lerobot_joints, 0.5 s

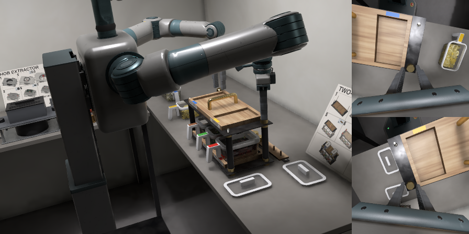R joints 105 27 -113 108 -82 71 105, 562 -101 218, 0 0 -100, 47 88 0, 40. L joints 89 54 -91 111 89 -88 -104, 564 298 218, 0 0 -100, -32 95 0, 39. Torso joints 779. Base. Camera -117 -1295 820, 25 89 -39, 94 -32 -12
{"right_j1.pos": 105.3, "right_j2.pos": 26.9, "right_j3.pos": -113.3, "right_j4.pos": 108.4, "right_j5.pos": -81.7, "right_j6.pos": 70.5, "right_j7.pos": 105.4, "right_grip.pos": 31, "left_j1.pos": 89.2, "left_j2.pos": 53.5, "left_j3.pos": -91.3, "left_j4.pos": 111.0, "left_j5.pos": 88.9, "left_j6.pos": -88.1, "left_j7.pos": -104.0, "left_grip.pos": 30, "t1.pos": 778.6, "forward.pos": 0.0, "left.pos": 0.0, "turn_left.pos": 0.0}

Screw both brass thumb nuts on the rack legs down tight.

{"right_j1.pos": 102.7, "right_j2.pos": 27.9, "right_j3.pos": -109.5, "right_j4.pos": 108.5, "right_j5.pos": -83.3, "right_j6.pos": 73.5, "right_j7.pos": 35.7, "right_grip.pos": 31, "left_j1.pos": 88.5, "left_j2.pos": 53.3, "left_j3.pos": -90.3, "left_j4.pos": 111.2, "left_j5.pos": 88.3, "left_j6.pos": -88.9, "left_j7.pos": -33.0, "left_grip.pos": 30, "t1.pos": 778.3, "forward.pos": -0.1, "left.pos": 0.0, "turn_left.pos": 0.0}
